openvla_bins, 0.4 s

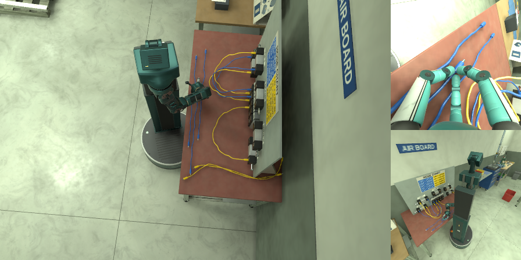R 22 -352 2319, 6 -52 85, 90 -34 -27, 8, tips 0 -12 153, 10 6 153, -12 7 152. Base. Camera 2122, 3 -30 -95

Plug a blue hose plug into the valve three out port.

128 128 128 128 128 128 0 128 131 128 128 128 128 132 126 128 128 128 128
